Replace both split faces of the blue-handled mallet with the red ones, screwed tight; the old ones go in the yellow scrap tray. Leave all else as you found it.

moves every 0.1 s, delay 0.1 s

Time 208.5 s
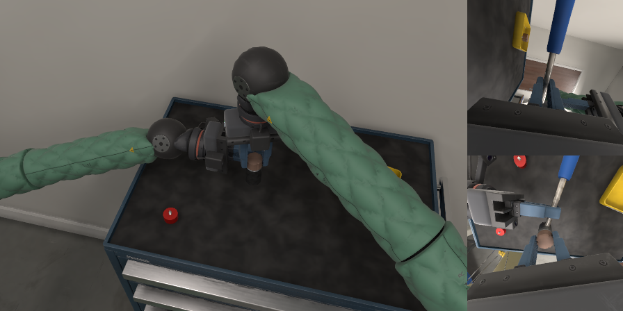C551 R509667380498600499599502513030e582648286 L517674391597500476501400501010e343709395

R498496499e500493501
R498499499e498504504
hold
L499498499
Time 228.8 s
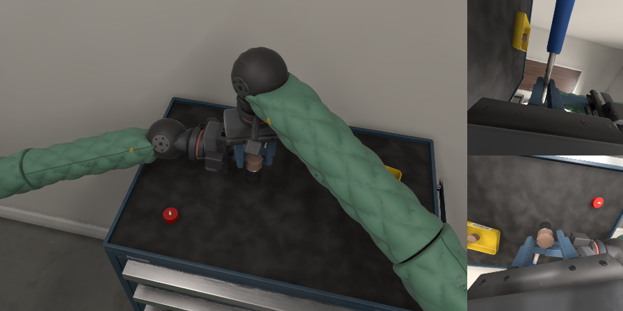C551 R509667383501600501401501488046e582650286 L517674391597500476501400501010e343709395

hold
R498499499500500500496
hold
R499498499500500500496
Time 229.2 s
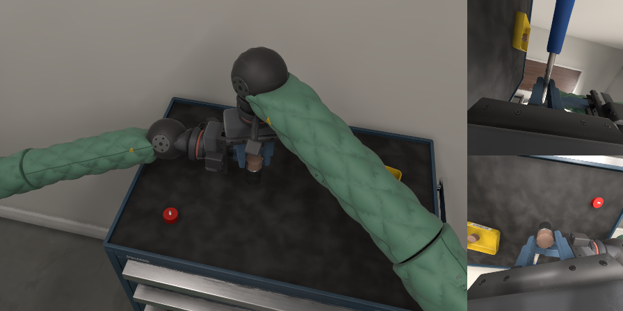C551 R509667383501600501401501488038e582651286 L517674391597500476501400501010e343709395

hold
R499498499500500500496
hold
R498498500500500499496
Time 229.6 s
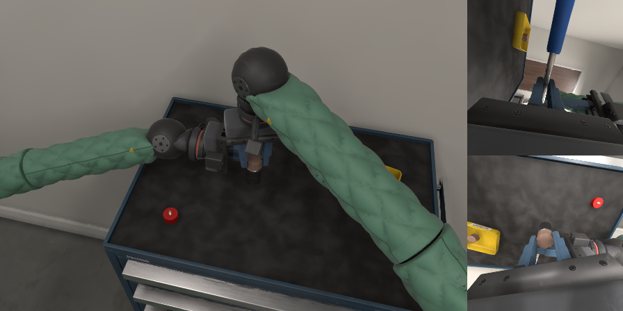C551 R509667382500600501401501488031e582651286 L517674391597501477501400501010e343709395

hold
R498499499500500500496
hold
hold
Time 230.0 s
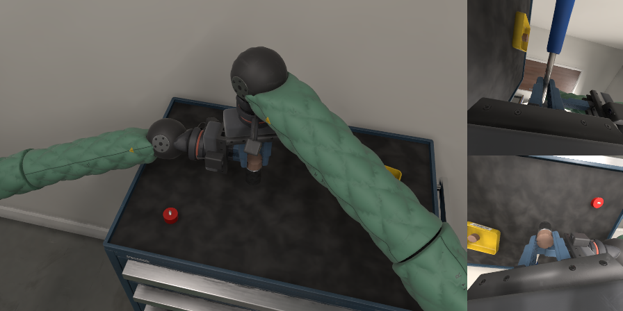C551 R509667383501600501401501488030e582651286 L517674391597500476501400501010e343709395

hold
hold
R498498500
hold
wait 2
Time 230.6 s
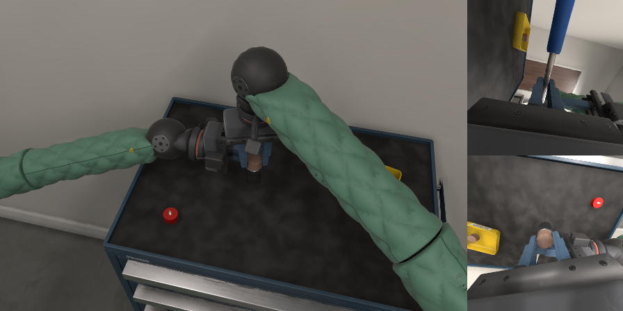C551 R509667383501600501401501488030e582650286 L517674391597500476501400501010e342709395

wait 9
R499499499501491500500
R499498499501475500500
R498498499500463500500
R498498499500458500500
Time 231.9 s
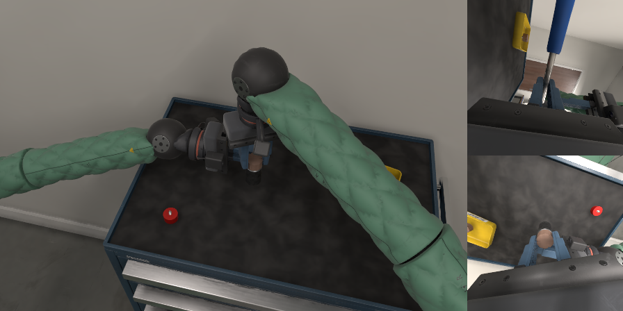C551 R509666382500600501409501460030e582651286 L517674391597501477501400500010e342709395

R498499500500457500500
R499499499500457500500
R499498499500457500500
R499498499500458500500
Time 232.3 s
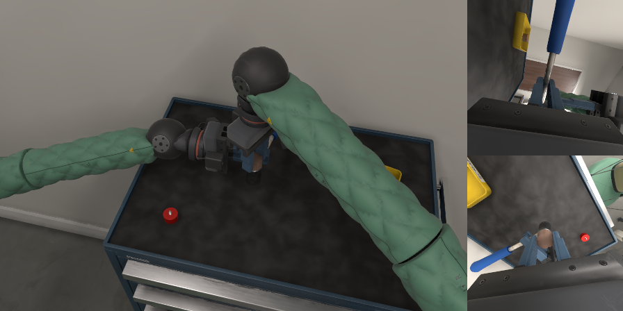C551 R508667382499600501448501415030e582651286 L517674391597500477501400501010e343709395

R499498500501458500500
R498499500501458500500
R499498499500458500500
R499498499500458499500
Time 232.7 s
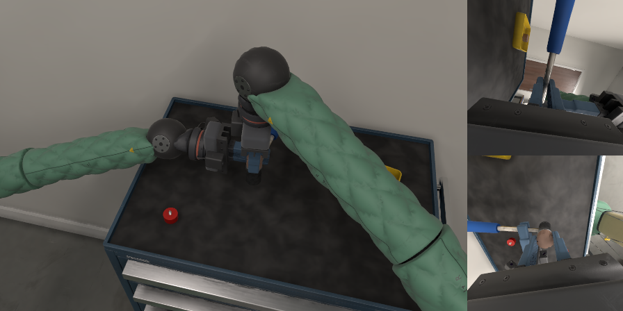C551 R508667381498600501505501400030e582652286 L517674391597501477501400500010e342709395

R499498500500458500500
R498498500501458500500
R498498499501458500500
R498498499501458500500
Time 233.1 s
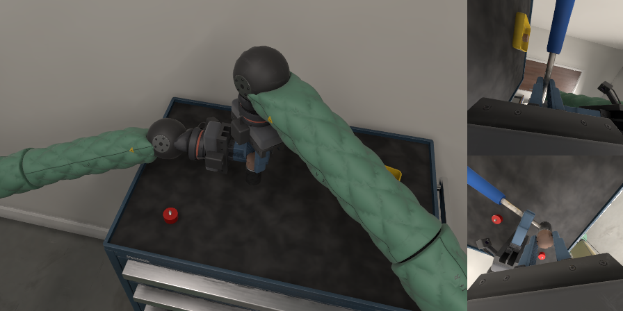C551 R508667380498600500560501420030e582652286 L517674391597501477501400500010e342709395

R498498499500458500500
R499498500500459500500
R499498500500459500500
R499498499501457500500
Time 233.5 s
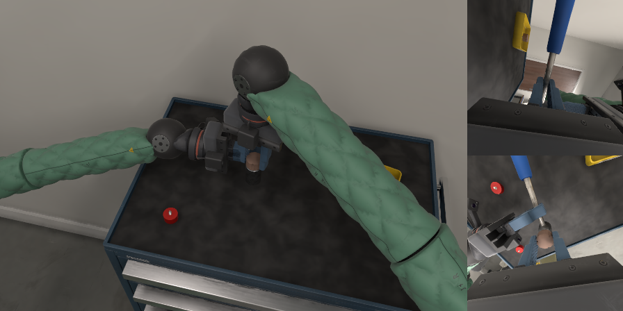C551 R509666380498600499595501467030e581652287 L517674391597501477501400501010e342709395

R498498499501457500500
R498498499500466500500
R498498500500483500500
hold
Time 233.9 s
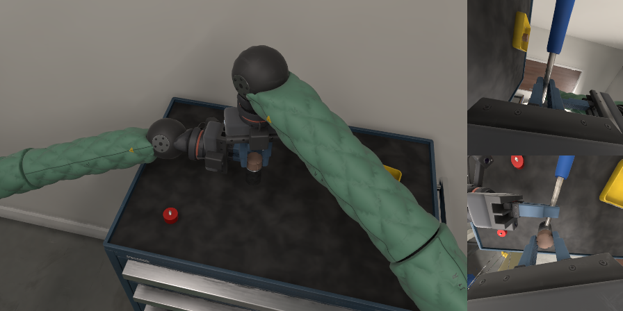C551 R509666380499600498599502512030e581653287 L517674391597501477501400501010e342709395

hold
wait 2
R498498499e499498502
hold
R498497499e500494501
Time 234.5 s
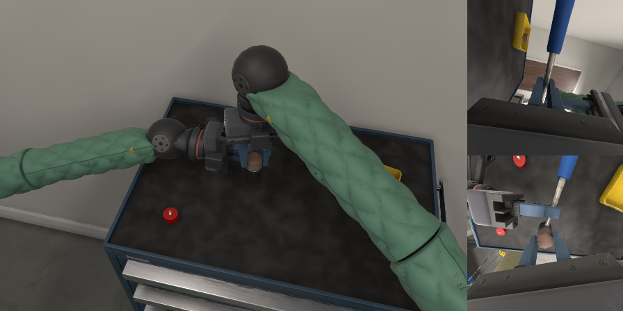C551 R509666380499600498599502512030e581651287 L517674391597500476501400501010e342709395

hold
R499497499e500493502
R499497499
R499499499
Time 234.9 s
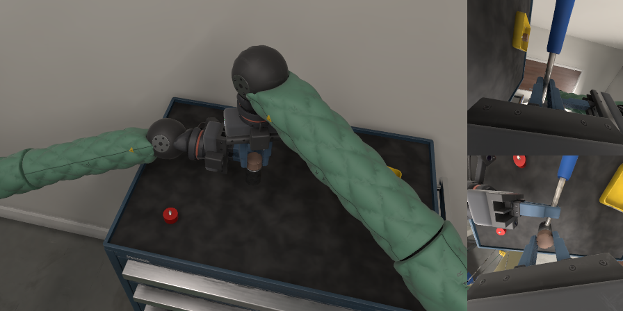C551 R509666380498600498599502512030e582648286 L517674391597501476501400501010e343709395

hold
hold
R498498499
hold
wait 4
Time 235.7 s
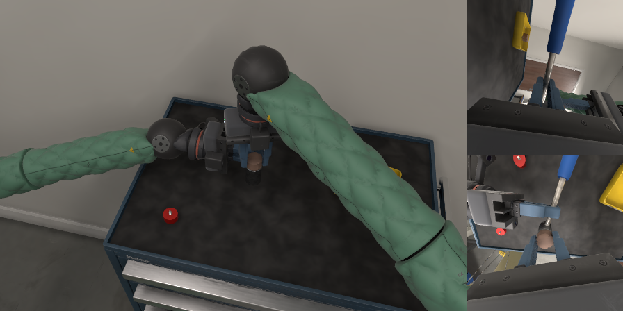C551 R509666380499600498599502512030e582648286 L517674391597501476501400501010e343709395

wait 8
R498498499500500500516
hold
hold
hold
hold
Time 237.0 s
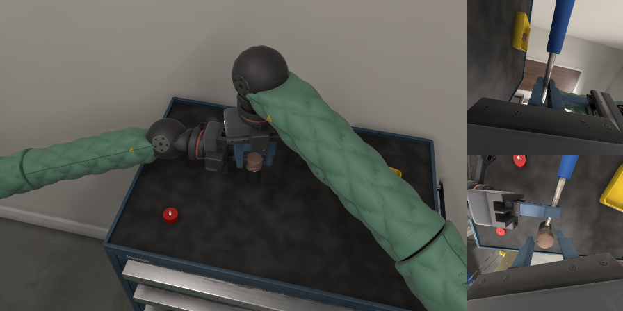C551 R509666380498600498599502512046e582648286 L517674391597500476501400501010e343709395

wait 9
R499499499500503500500
R499499499500514500500
R499498499500526500500
R498498500500532500500
R498498500500532499500
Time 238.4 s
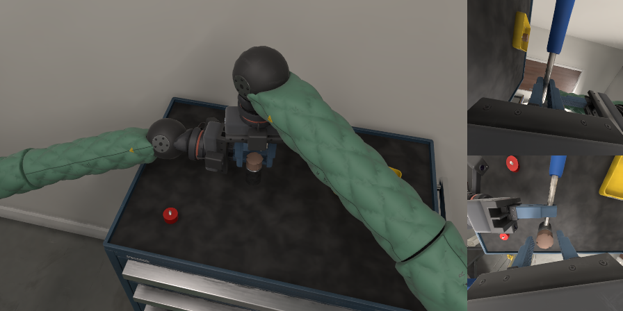C551 R509666380498600499599502487046e582649286 L517674391597500476501400501010e343709395

R498498500500532499500
R498498499500532500500
R498498499500533500500
R499499499500532500500
